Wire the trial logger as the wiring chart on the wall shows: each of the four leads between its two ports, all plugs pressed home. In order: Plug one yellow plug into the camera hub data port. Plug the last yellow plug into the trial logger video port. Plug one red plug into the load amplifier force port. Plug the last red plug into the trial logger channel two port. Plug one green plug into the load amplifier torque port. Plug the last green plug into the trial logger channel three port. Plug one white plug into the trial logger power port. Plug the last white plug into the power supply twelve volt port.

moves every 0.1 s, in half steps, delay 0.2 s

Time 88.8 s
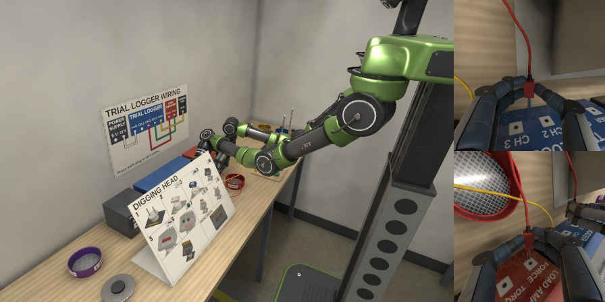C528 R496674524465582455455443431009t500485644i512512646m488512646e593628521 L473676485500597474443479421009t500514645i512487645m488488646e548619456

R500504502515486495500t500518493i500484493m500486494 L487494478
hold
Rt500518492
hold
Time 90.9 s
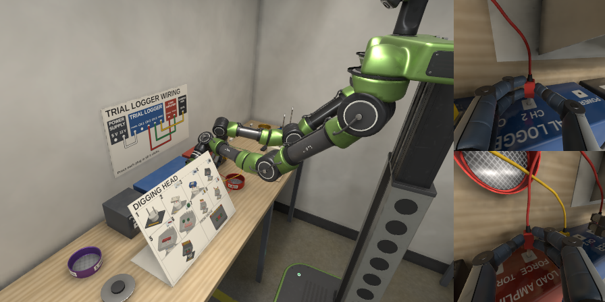C528 R490675529475590465461458418010t500485644i512512646m488512646e583620521 L463676484482596479446472421010t500514645i512487645m488488646e549621454

L498498500t500476488i500521490m500521490
Lt500473485i500523488m500524488
hold
hold
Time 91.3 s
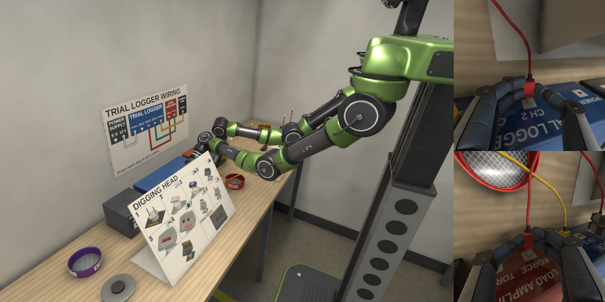C528 R490675529475590465461458418010t500485644i512512646m488512646e583619521 L463676484482596479446472421010t500514645i512487645m488488646e549621454

R498498502 L496496503t500474486
R495498505t500522489i500482492m500484493 L493498504500500502500
R489498508500500502500t500524487i500480490m500482491 L487498509
R484498509t500527485i500478489m500479490 L482498510
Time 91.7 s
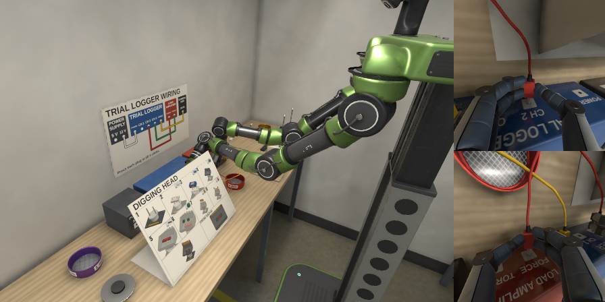C528 R490675529475590465461458418010t500485644i512512646m488512646e582619521 L463676485482596479446472421009t500514645i512487645m488488646e548620455

R480498512503500504500 L480498512500500502500
R478500513 L478496513503500504500
R476498515t500526486 L474496515
R473498516 L471498516
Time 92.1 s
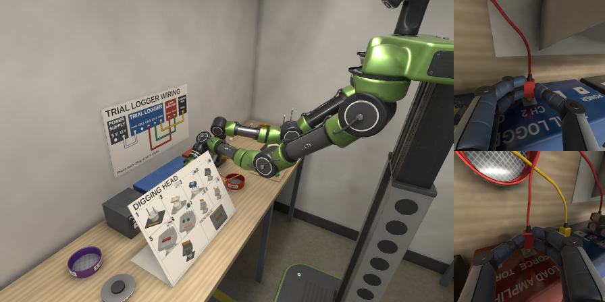C528 R488675530474590466462458418009t500486644i512512646m488512646e581617521 L461676486481596478446472421009t500514645i512487645m488488646e546618456

R471498518501500504500 L471498516503500504500
R474500515 L476498513
L480496512t500472484i500521491m500523489
L482496510
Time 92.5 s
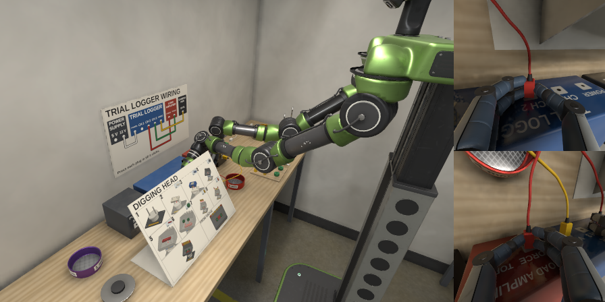C528 R485675532474590466462458418009t500486644i512512646m488512646e578614522 L459676487481596479446472420009t500514644i512487645m488488646e544614458

R493498504 L487498507
R500498500 L495498503
R505498497 L502498500
R509498494 L505498497
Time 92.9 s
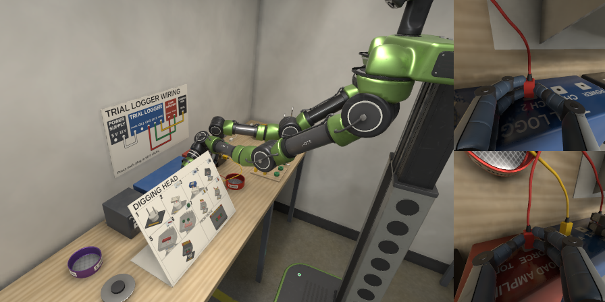C528 R485675532474590466462458418009t500486644i512512646m488512646e578614522 L459676487481596479446472420009t500513644i512486646m488488646e544614458

R509498494 L505496497
L505496497
Rt500524487i500480491m500480491
R507498496t500519491i500485494m500485494
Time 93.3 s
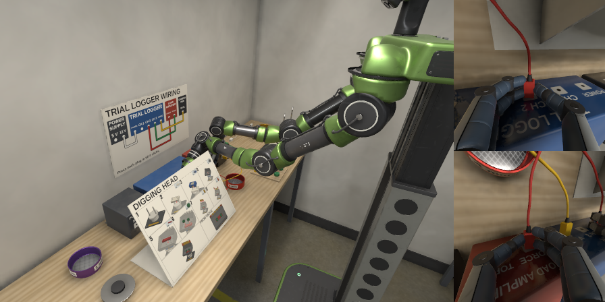C528 R485675532473590466462458418009t500486644i512512646m488512646e580616522 L459676487480596480446472420009t500513644i512486646m488488646e546618456

Rt500521489i500483492m500483492
Rt500524487i500480491m500480491
Rt500527485i500478489m500478489
hold
L505496497
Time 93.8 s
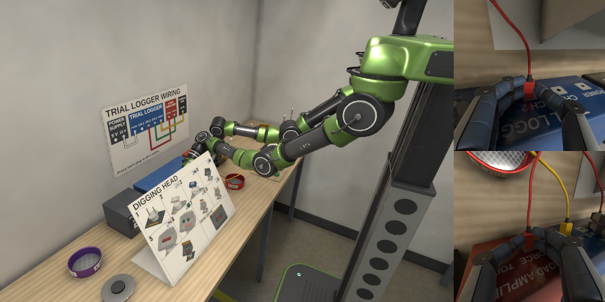C528 R486675532473590466462458418009t500486644i512512646m488512646e580617522 L459676487480596480447472420009t500513644i512486646m488488646e546618456

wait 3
R505498497t500520490i500483493m500483492 L505494497t500479489i500517493m500518492
R504498499t500507497i500494498m500494498 Lt500492497i500506498m500507498
R502498500t500499500i500501500m500501500 Lt500501500i500499500m500499500
Rt500498500i500502500m500502500 Lt500502500i500498500m500498500
Rt500497500i500503500m500503500 Lt500503500i500497500m500497500
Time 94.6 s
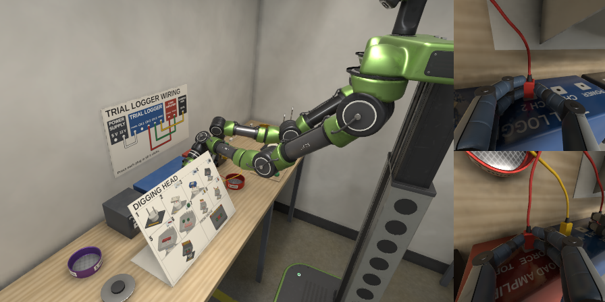C528 R485675532473590466462458418011t500485644i512513646m488513646e580617522 L459676487479596480447472420012t500514645i512485646m488486647e547618456

Rt500497500i500504500m500504500 Lt500504500i500496500m500497500
Rt500493500i500508500m500508500 Lt500508500i500494500m500491499
Rt500494501 L500498500m500493499
Rt500496501 Lt500505501i500496501
